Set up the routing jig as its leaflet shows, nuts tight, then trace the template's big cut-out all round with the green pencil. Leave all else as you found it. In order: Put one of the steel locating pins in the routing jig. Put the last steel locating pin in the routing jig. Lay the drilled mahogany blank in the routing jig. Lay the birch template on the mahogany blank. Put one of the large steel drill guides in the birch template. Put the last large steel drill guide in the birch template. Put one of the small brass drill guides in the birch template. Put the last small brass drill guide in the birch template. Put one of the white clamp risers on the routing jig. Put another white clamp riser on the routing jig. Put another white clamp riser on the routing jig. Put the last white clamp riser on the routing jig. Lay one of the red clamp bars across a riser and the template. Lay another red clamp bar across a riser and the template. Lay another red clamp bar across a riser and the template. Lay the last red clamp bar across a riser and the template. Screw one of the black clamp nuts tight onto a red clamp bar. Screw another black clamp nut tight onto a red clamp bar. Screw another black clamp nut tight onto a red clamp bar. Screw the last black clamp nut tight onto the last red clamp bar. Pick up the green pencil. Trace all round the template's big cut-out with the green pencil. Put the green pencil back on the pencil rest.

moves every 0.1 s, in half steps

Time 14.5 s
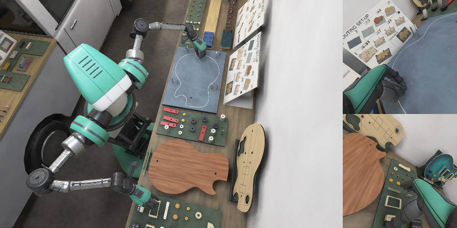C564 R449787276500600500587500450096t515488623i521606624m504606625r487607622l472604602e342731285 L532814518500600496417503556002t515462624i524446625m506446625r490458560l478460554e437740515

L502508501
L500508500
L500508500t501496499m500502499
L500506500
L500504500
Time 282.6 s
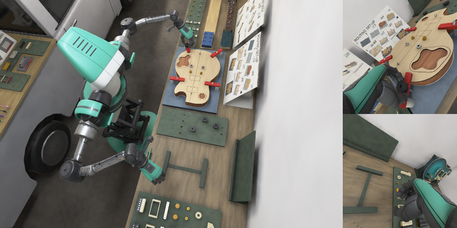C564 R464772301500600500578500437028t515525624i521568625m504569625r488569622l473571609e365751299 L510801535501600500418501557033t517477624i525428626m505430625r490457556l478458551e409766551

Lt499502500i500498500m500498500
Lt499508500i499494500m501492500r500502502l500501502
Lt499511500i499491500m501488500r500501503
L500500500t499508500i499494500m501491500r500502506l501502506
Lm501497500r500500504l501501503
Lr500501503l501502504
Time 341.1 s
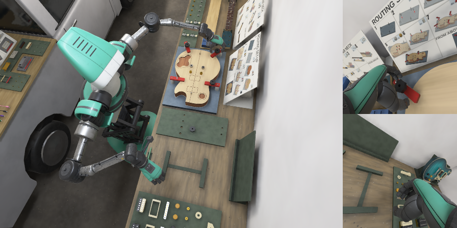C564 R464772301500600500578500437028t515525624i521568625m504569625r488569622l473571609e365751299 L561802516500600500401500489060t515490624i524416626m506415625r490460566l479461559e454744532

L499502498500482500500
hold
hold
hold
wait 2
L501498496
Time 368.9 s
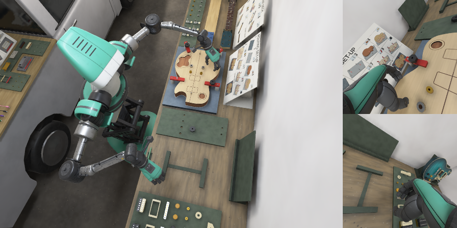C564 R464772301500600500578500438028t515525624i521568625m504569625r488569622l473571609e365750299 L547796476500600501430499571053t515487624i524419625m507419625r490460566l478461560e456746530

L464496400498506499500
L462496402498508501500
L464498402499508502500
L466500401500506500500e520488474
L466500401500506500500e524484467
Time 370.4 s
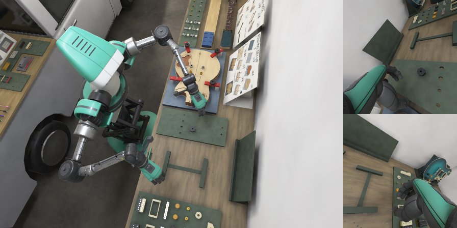C564 R464772301500600500578500438028t515525624i521568625m504569625r488569622l473571609e365750300 L519795397499600501444499583053t515487624i524419625m507419625r490460566l478461560e474737495

L460506401500508500500
L467516413
L476530437499504498500e505510445
L486540461e502508463
L493548481498502499500
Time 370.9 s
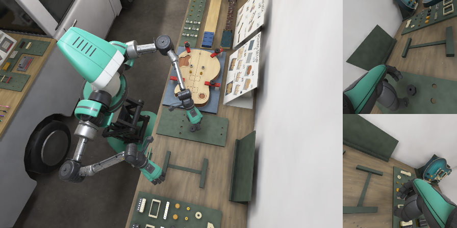C564 R464772300500600500578500437028t515525624i521568625m504569625r488569622l473571609e365751299 L512803376500600501448499585053t515487624i524419625m507419625r490460566l478461560e476739478

L498536493
L498518499
hold
hold
hold
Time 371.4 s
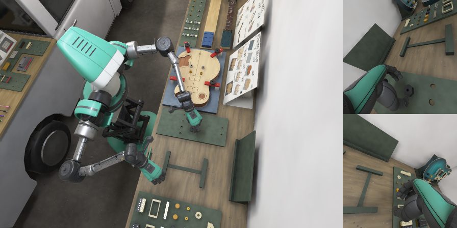C564 R464772300500600500578500438028t515525624i521568625m504569625r488569622l473571609e365750299 L511806376500600500448500586053t515487624i524419625m507419625r490460566l478461560e476741477

L499522502t500497500i500501500m500501500
L499544502t501492500i500504500m500503500r500500498l501499498
L499546502t500499500i500501500m500501500r501500500l501500500
L499534502r500500501
L498528501r500500501l500500501
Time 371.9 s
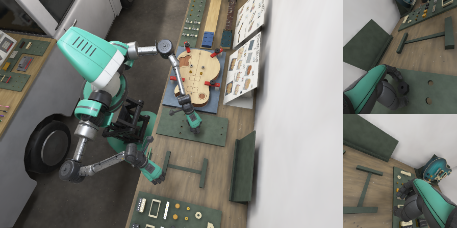C564 R464772300500600500578500438028t515525624i521568625m504569625r488569622l473571609e365750299 L511815376500600500448500586048t515484624i524421625m507421625r491460566l479461559e477746476

L498524501
L500514500
L500504500
hold
hold
L502496499t500497500i500503500m500503500
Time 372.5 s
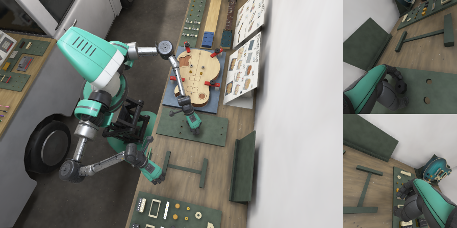C564 R464772300500600500578500438028t515525624i521568625m504569625r488569622l473571609e365750299 L511819376500600500448500586050t515486624i524421625m507421625r490460566l479461560e477747476

L504496499t500495500i500505500m500505500
L502498499t500495500i500505500
Lt500496500i500505500m500505500
L500498500t500496500i500505500m500505500
Li500505500m500505500
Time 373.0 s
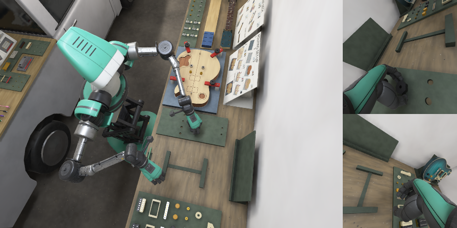C564 R464772300500600500578500438028t515525624i521568625m504569625r488569622l473571609e365750299 L512818376500600500448500586037t515480624i524428625m507428625r490460566l479461560e477747476

Lt500496500i500505500m500505500
Lt500499500i500505500m500505500
Li500501500m499500500
Lt501493499i499503499m500502499r500500499l500500499
Lt501485497i499505498m500505498r500500497l500500497
Lt502481496i499508498m500508497l501500497
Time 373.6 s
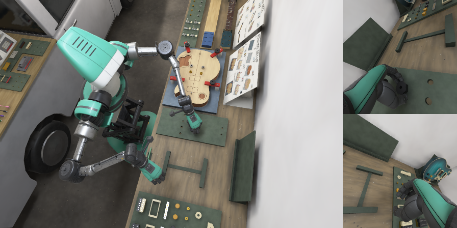C564 R464772300500600500578500438028t515525624i521568625m504569625r488569622l473571609e365750299 L512818376500600500448500586032t515478624i524431625m506431625r490460565l479461559e477747476

Lt501483496r500500497
Lt501483496i499510498m499509497r500500497l501499497
L500496500
L498484499r500500497e499484496
L499466498r500500497l500500498
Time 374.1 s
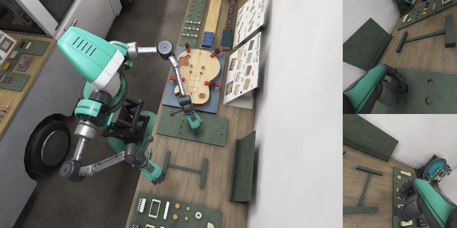C564 R464772301500600500578500438028t515525624i521568625m504569625r488569622l473571609e365750299 L512817376500600500448500586030t515477624i524432625m506432625r490460561l479460555e477746475

L500440500
L501420504r500499497l500500498
L498408516502502501500
L493408531502504501500e491456539
L485432560500508500500r499499499l500499499
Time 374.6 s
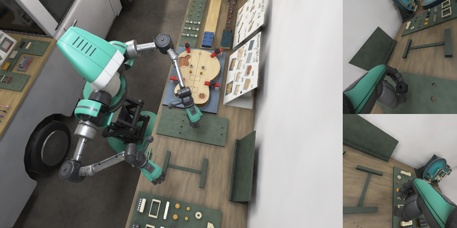C564 R464772300500600501578500438028t515525624i521568625m504569625r488569622l473571609e365750299 L511796379500600501449500586030t515477624i524432625m506432625r490459557l479460552e475737481

L477462587500512500500
L475484601499514502500
L473494602501516502500r500499499l500499499e475504603
L472498604501516502500
L472496604502516501500
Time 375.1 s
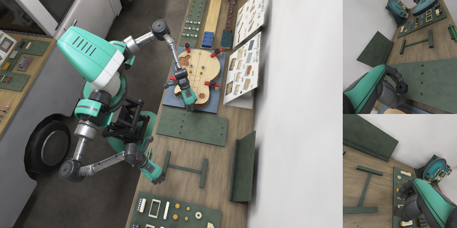C564 R464772301500600501578500438028t515525624i521568625m504569625r488569622l473571609e365750300 L505790402500600500460500592030t515477624i524432625m506432625r490458556l478458551e469736508

L474502605502516501500
L478504606501514502500
L478502606501514502500
L474500605501516502500e436520577
L473502602501516502500e433520568
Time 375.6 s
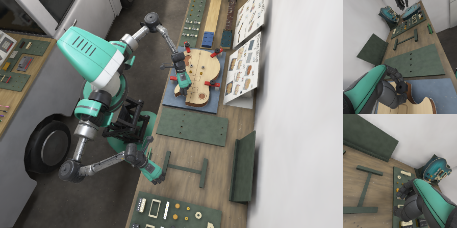C564 R464772301500600501578500438028t515525624i521568625m504569625r488569622l473571609e365750299 L497790433501600500474500597030t515477624i524432625m506432625r490458556l478458551e454743532

L473504602501516502500e430524561
L472504604501516502500
L473504602502514501500
L480512586502512501500
L486522565501510502500
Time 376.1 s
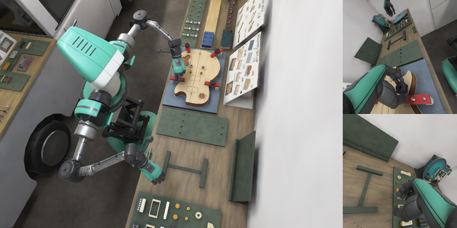C564 R464772301500600501578500438028t515525624i521568625m504569625r488569622l473571609e365750299 L490791460501600500487500599030t515477624i524432625m506432625r490458556l478458551e434750546

L494528536
L499528512
L500518500
hold
hold
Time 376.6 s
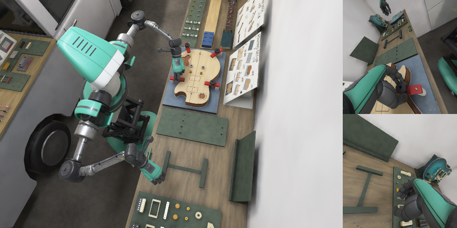C564 R464772300500600501578500437028t515525624i521568625m504569625r488569622l473571609e365750299 L489797464500600501489499599030t515477624i524432625m506432625r490458556l478458551e431751547

hold
L501502502
L505506504
L505508504
L504508501
L502508501
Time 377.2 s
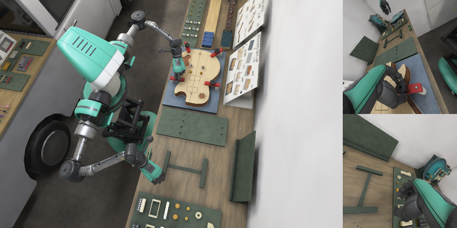C564 R464772301500600500578500438028t515525624i521568625m504569625r488569622l473571609e365750299 L490798465500600501489499599030t515477624i524432625m506432625r490458556l478458551e431751547

L499510502
L501508502
hold
L501500502
hold
hold
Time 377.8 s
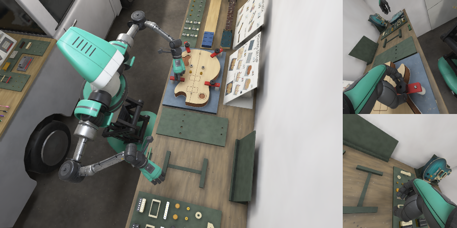C564 R464772300500600501578500438028t515525624i521568625m504569625r488569622l473571609e365750299 L490799465500600501490499599030t515477624i524432626m506432625r490458556l478458551e431752547

L516500482t500492498i499505499m500504499
L529500463t499500500i500501500m500501500
L529500456t498498500i500497500m500496501
L517502455t500494500i501494501m500494501
L501500459t504494499i500495500m500495500
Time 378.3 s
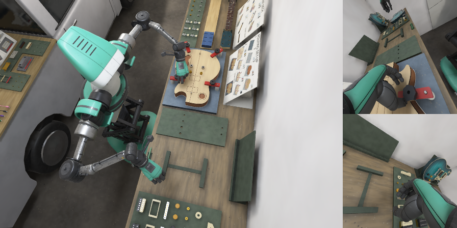C564 R464772301500600500578500438028t515525624i521568625m504569625r488569622l473571609e365750300 L495800458500600501489499599039t510485625i524431625m506431625r490458556l478458551e440750543

L488498463t505496500i500496500m500496500
L477496472t506503500i500490500m500491500r500500503l500501503
L471498483t507512500i500487500m500487500r500501504
L468498495t508515500r500503504l501502506
L468498510t508518500r500501505l500501503
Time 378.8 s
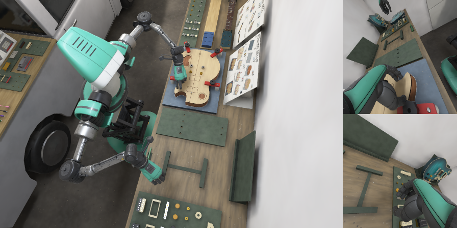C564 R464772300500600501578501437028t515525624i521568625m504569625r488569622l473571609e365750299 L491799451500600501490499599047t511480623i524418625m506418625r490459560l478459554e441750542

L473500521t509520500l500500503
L479502531t506523500r500500504l500500502
L493504538t500523499r500500502
L509504534t497517499r500500502
L518502524t495504500r500500502l501500501
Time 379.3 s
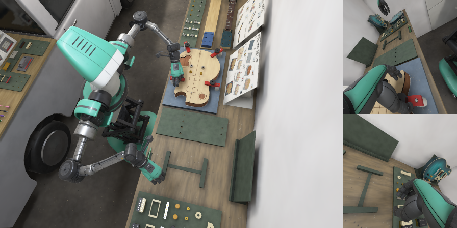C564 R464772301500600500578500438028t515525624i521568625m504569625r488569622l473571609e365750300 L487799458500600501489499599072t521503623i524416625m506416625r490460564l478460558e434751546

L523500513t495491501
L527498501t495487501
L526498495t497489501l500501501
L523498486t498492500e524488490
L515498475t498491500
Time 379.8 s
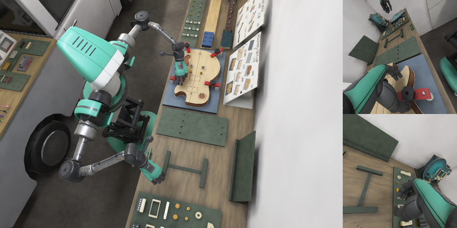C564 R464772301500600500578500438028t515525624i521568625m504569625r488569622l473571609e365750299 L494800459500600501489499599067t515498624i524416625m506416625r490460566l479461559e438750544

L505498468t499489500
L493498467t502488500
L481498472t505488501
L470498481t508490501
L465500492t509495501
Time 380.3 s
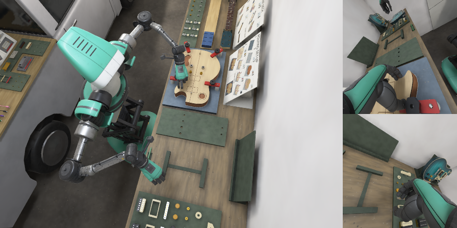C564 R464772300500600501578500437028t515525624i521568625m504569625r488569622l473571609e365750299 L493799452500600501490499599054t506485623i524416625m506416625r490460566l478461559e442749542

L463500504t513500501
L470500518t512506501
L480502527t509511501
L494502534t504514501
L509502534t498515501
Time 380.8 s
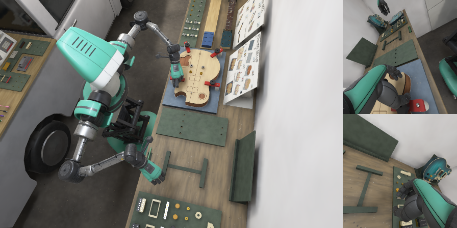C564 R463772300500600501578500438028t515525624i521568625m504569625r488569622l473571609e365750299 L487799456500600501489499599051t525482624i524416625m506416625r490460566l478461559e435750545

L521502527t495514500
L526502518t494511500
L530500504t492506499
L529500494t491501499
L521500483t492498499
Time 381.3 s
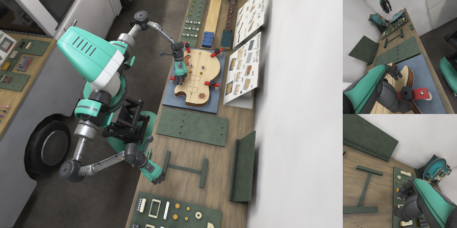C564 R464772301500600500578500438028t515525624i521568625m504569625r488569622l473571609e365750300 L493799460500600501489499599068t520499624i524416625m506416625r490460566l478461559e437750544

L513500477t494495500
L502500471t496493500
L492498471t499492500
L481500474t502491501
L472500482t507491501
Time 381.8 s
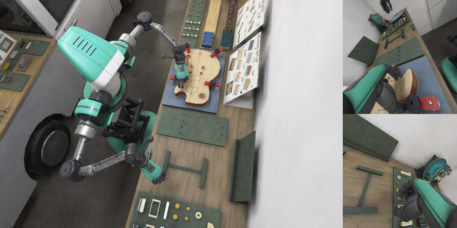C564 R464772301500600500578500437028t515525624i521568625m504569625r488569622l473571609e365750300 L494800453500600501490499599064t504495623i524416625m506416625r490460566l478461559e442749542

L465500492t511492502
L463502504t515495502
L466502517t516502502
L475502528t516510502
L491504537t510514501
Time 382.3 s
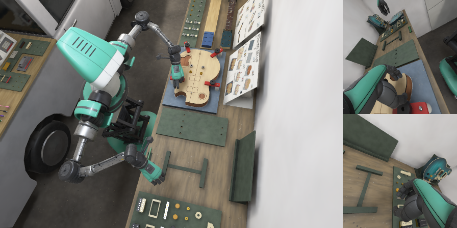C564 R464772300500600501578500437028t515525624i521568625m504569625r488569622l473571609e365750299 L488799453500600501490499600045t516476624i524416625m506416625r490460566l478461559e437750544

L506502537t504517500
L519502528t498516500
L526502518t497513500
L530500504t495508500
L528500496t494503500
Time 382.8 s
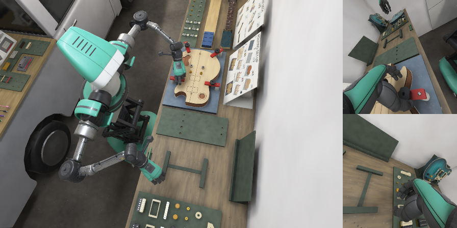C564 R464772301500600500578500438028t515525624i521568625m504569625r488569622l473571609e365750300 L492800460500600501489499599068t524498624i524416625m506416625r490460566l478461559e436751545

L523500484t493498500
L517500476t492495500e527488487
L504500472t493491500
L492498471t495489500
L481498474t500488500
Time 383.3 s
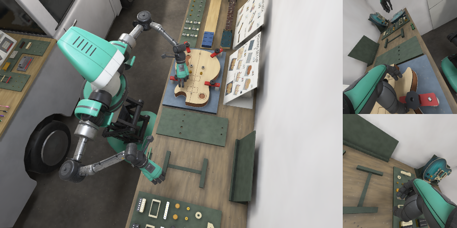C564 R464772301500600500578500438028t515525624i521568625m504569625r488569622l473571609e365750299 L495800454500600501490499599068t508498623i524416625m506416625r490460566l478461559e442749542

L473498480t505488500
L465500492t510490501
L462500504t513494501
L466502517t515501502
L477502529t514509502
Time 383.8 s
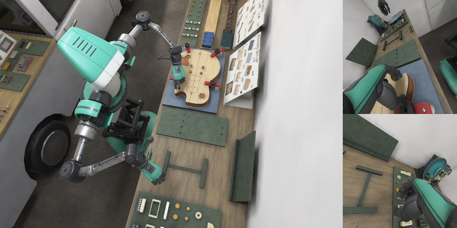C564 R464772300500600501578501437028t515525624i521568625m504569625r488569622l473571609e365750299 L489799452500600501490499600045t513476622i524416625m506416625r490460566l478461559e439750543

L492504535t510514502
L505504535t504518502
L519504528t497519501
L526504520t496516500
L518502509t491510500
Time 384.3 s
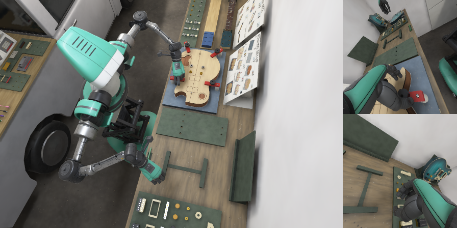C564 R464772301500600500578500438028t515525624i521568625m504569625r488569622l473571609e365750299 L490800460500600501489499599064t526495624i524416625m506416625r490460566l478461559e435751546

Lt490504500
Lt492497500
Lt496493500
Lt497491500
Lt498491500
